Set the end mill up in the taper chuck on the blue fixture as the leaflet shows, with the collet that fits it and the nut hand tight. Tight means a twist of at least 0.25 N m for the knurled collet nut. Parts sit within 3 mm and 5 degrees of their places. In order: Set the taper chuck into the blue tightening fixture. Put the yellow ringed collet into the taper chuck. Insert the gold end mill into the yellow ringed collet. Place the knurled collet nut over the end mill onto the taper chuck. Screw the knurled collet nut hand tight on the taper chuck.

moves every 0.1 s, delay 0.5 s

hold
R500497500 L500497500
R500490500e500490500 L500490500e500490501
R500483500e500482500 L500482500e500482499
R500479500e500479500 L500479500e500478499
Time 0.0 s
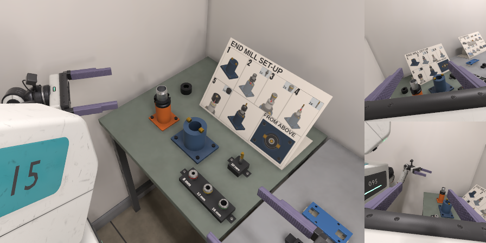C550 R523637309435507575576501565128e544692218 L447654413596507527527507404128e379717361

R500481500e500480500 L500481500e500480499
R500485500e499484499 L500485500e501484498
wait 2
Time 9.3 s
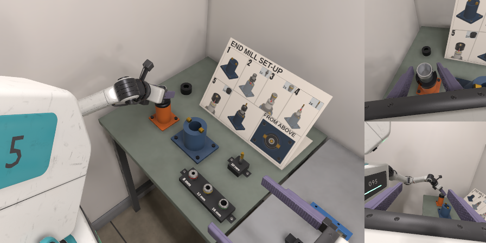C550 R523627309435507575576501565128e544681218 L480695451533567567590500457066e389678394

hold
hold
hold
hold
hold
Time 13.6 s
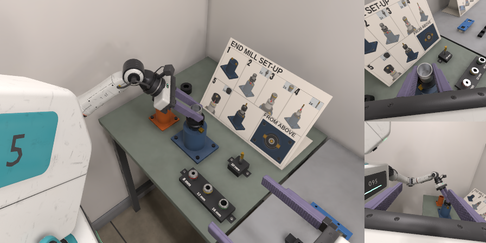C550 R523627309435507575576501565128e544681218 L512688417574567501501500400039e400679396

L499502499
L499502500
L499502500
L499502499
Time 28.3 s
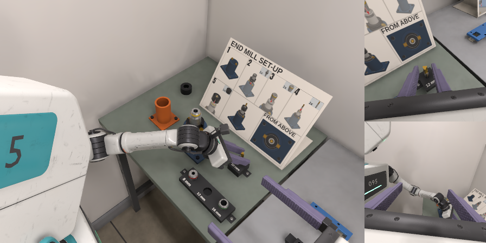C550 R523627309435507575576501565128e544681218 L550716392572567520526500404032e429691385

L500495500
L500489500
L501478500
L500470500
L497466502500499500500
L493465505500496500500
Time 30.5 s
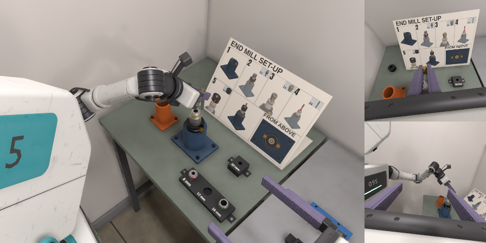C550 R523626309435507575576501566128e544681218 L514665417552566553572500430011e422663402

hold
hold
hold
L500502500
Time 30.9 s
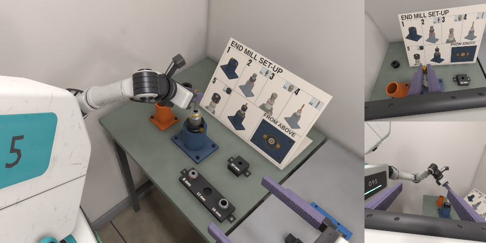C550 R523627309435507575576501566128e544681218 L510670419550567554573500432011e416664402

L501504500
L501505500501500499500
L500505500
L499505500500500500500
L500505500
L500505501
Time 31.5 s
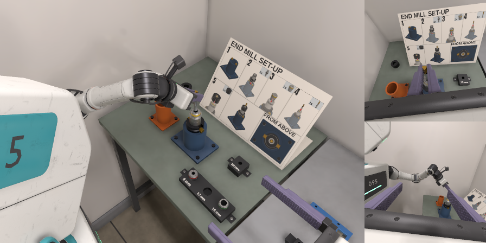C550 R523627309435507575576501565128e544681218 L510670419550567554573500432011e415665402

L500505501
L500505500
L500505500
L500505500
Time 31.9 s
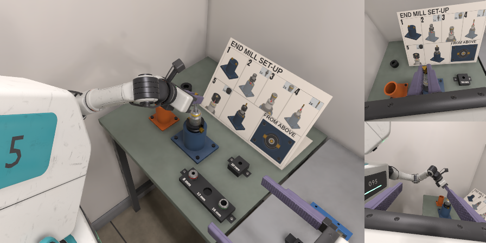C550 R523627309435507575576501565128e544681218 L510673419551567554573500432011e414666402

L500505500
L500505500
L500505500
L500505500
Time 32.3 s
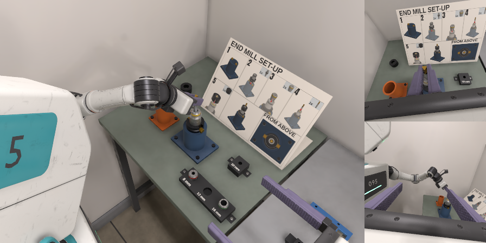C550 R523627309435507575576501565128e544681218 L510675419551567555573500432011e413667402

L500505500
L500505500
L500505500
L500505500
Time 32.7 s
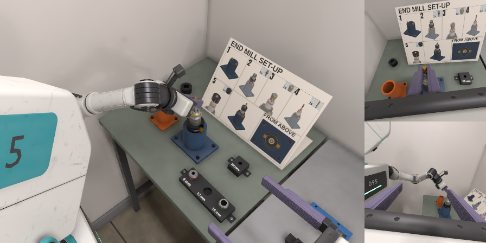C550 R523627309435507575576501565128e544681218 L510677419551567554573500432011e412667401

L500505500
hold
hold
hold
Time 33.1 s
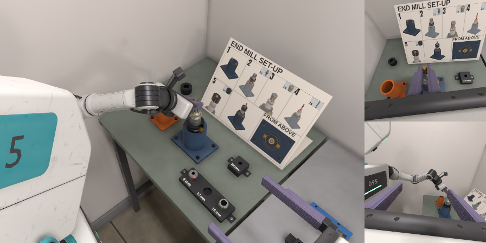C550 R523627309435507575576501565128e544681218 L510680419551567555573500432011e412668401

hold
L500501500
hold
hold
L500501500500500500519
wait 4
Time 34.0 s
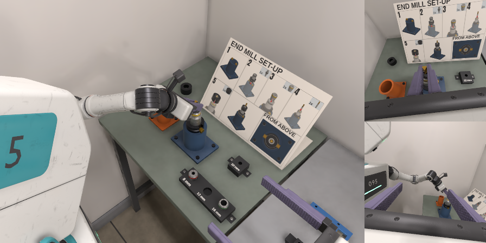C550 R523627309435507575576501565128e544681218 L510681419551566555573500432011e411669401

L500500500
L499497499
L498491498
L496482496
L494473493
L493471494500500500540
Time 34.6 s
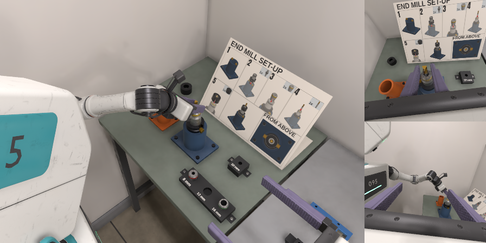C550 R523627309435507575576501565128e544681218 L510682419551567555573500432030e411669401

L493476500500500500540
L494489511499500501540
L494502525499499501540
L494513536499498501525
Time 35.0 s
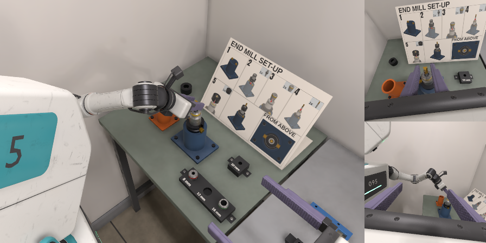C550 R523627309435507575576501566128e544681218 L509676418551566555573500432030e411668401

L493519546499497500500
L492524552499497500500
L492528554499497501500
L493531553499497501500
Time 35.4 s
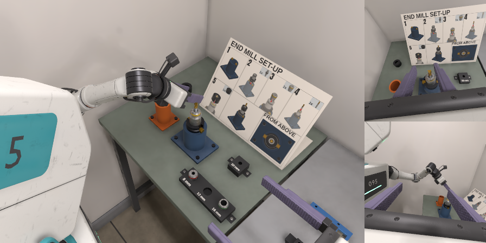C550 R523627309435507575576501565128e544681218 L506668420551567554573500432060e412664403

L493533551
L493536549500498501500
L493538548500497501500
L494540546
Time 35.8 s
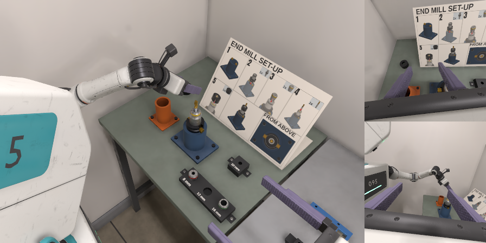C550 R523626309435507575576501565128e544681218 L503677441547569555576499435074e404664403

L495540545500498500500
L497539539500498500500
L501537530500498500500
L503531519
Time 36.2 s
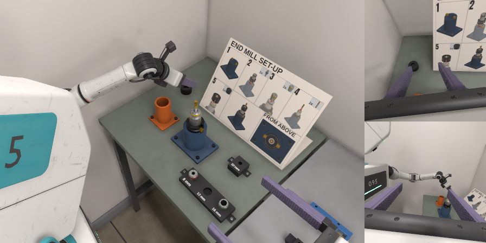C550 R523626309435507575576501565128e544681218 L500692463544571555578500438074e402666402

L504521510
L503512504
hold
hold
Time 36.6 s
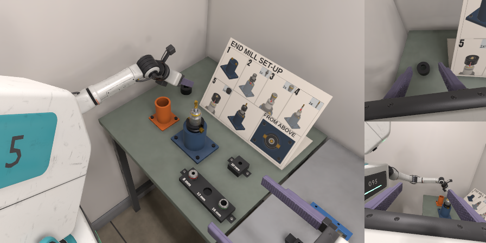C550 R523627309435507575576501565128e544681218 L498709482542572556580500440074e408670401

hold
hold
L501505502
L503510504500500501500
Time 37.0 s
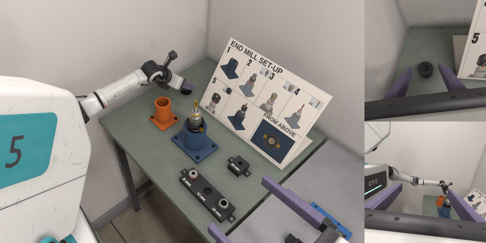C550 R523627309435507575576501565128e544681218 L499717486542571556580500441074e413672400

L505516507
L506520508
L504518507
L503512505500499500500
L501506502
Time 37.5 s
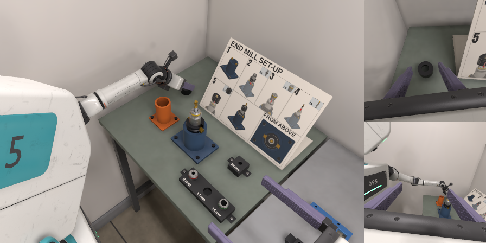C550 R523626309435507575576501565128e544681218 L499719486542571556581500441074e415673399

L500502501
hold
L500500500500500500460
L500500500500500500460
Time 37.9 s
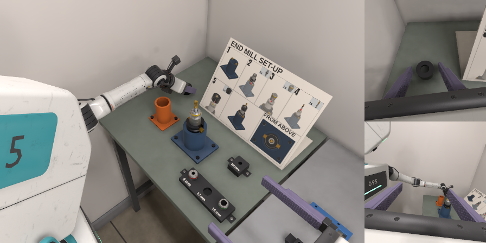C550 R523627309435507575576501565128e544681218 L501726489541572556580500441074e420674398

L500500500500500500460
L500500500500500500460
L500500500500500500490
L500500500500500500490
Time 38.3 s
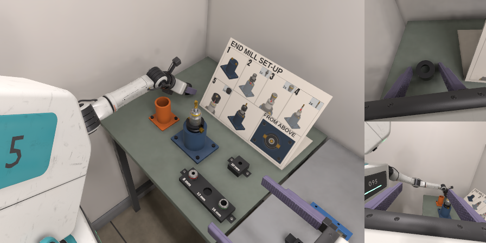C550 R523627309435507575576501565128e544681218 L501728490541572556581500441074e422674398

L500500500500500500490
hold
hold
hold
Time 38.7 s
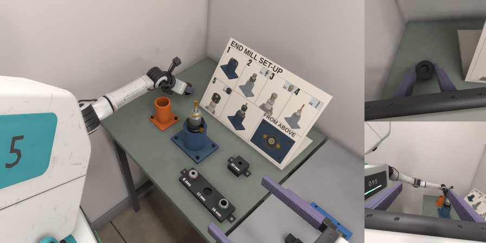C550 R523627309435507575576501565128e544681218 L502727490541572556581500441050e422674398

hold
L500493500500501500500
L501485500500502500500
L501470500500503500500
L500457500500504500500
L500446500500505500500
L501440499500506500500
L502438495500507500500
L502440489500507500500
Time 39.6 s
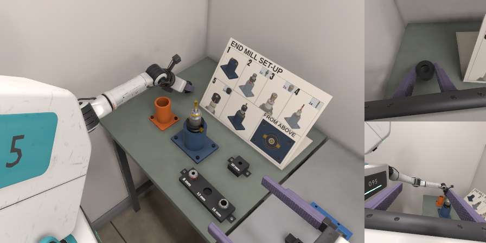C550 R523627309435507575576501566128e544681218 L502721490542572555579500439050e420672399

L503450476500506500500
L505461462500506500500
L506472450500506500500
L507480441499506500500
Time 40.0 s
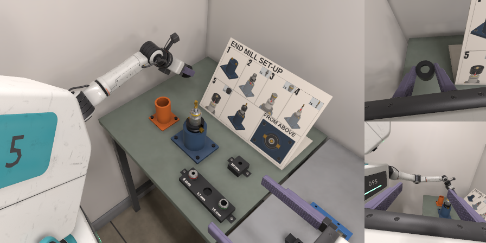C550 R523627309435507575576501566128e544681218 L502699489546572552575501433050e418665402

L508484438499506500500
L508485437499507500500
L508485437499507500500
L507486438499506500500
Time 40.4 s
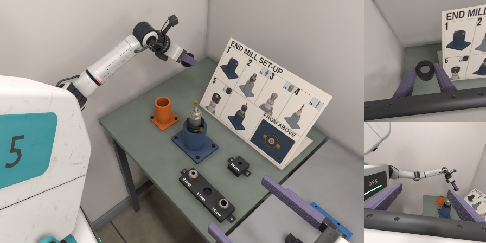C550 R523627309435507575576501566128e544681218 L504679477551572548568501427050e414659404

L507488443499506500500
L507491448499507500500
L506498456499508500500
L505506465499508500500
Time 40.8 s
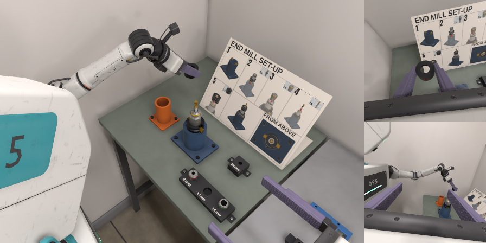C550 R523627309434507575575501566128e544681218 L507671450555572543561501421050e406659404

L503516479499507499500
L501525491499505499500
L500529497499504500500
L500528498500504500500
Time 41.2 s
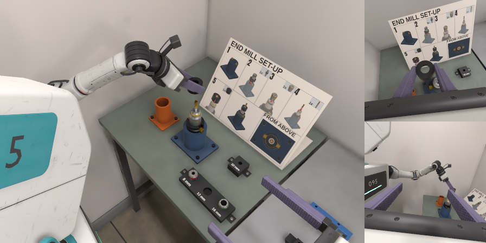C550 R523627309435507575575501566128e544681218 L509666426559572537553501415050e406659404

L500522500500503500500
L500516500500502500500
L500509500
hold
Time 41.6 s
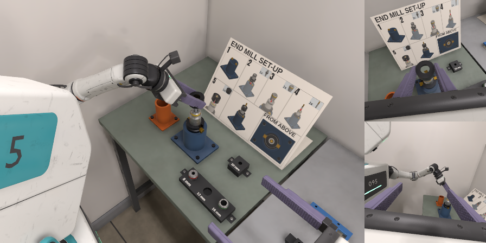C550 R523627309435507575576501566128e544681218 L510675418562572531545500411050e403661403

hold
hold
hold
L500499500
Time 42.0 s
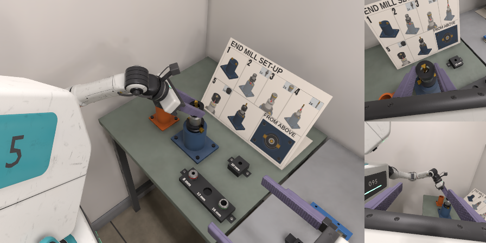C550 R523627309435507575576501565128e544681218 L510684418563572528541500409050e399664402

L500498500
hold
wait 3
L499500499
L498501499
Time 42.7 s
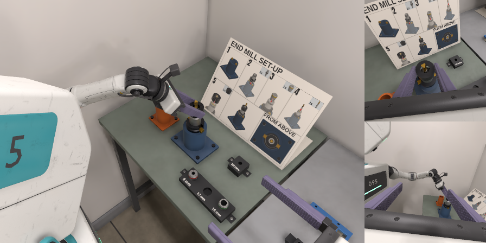C550 R523627309435507575576501565128e544681218 L510684418563572528541500409050e399664402

L498503500
L500504500
L500505500500501499500
L500504499
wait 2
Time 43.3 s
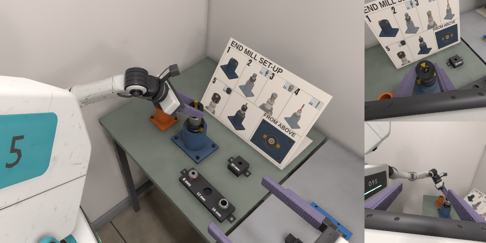C550 R523627309435507575576501565128e544681218 L510684418563572529541500409050e398664402

L500501500500500500500
hold
hold
L500501500500500500522
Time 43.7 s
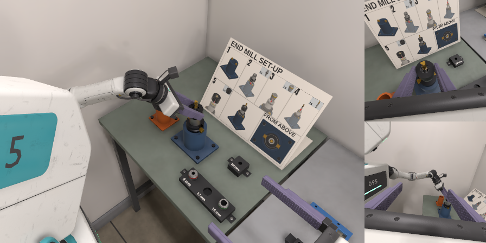C550 R523627309435507575576501565128e544681218 L510686418564572528540500408050e397665402

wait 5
L500500500498499501500
L500500500495497503500
L500501500491492507500
L499502500485487511500
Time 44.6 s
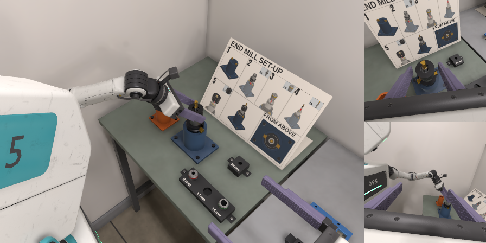C550 R523627309435507575576501565128e544681218 L510686418564572528540500408072e397665402

L499503499479480514500
L498503499476471515500
L498502499476464514500
L498501498479460513500e536475499
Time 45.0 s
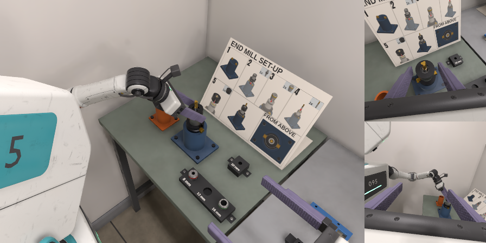C550 R523626309435507575576501565128e544681218 L510686418558577526546495411072e402665402

L498500498483458511500e523463502
L498499500486455509500e516463501
L498500500488454508500e516471498
L499501500491455507500e515477497
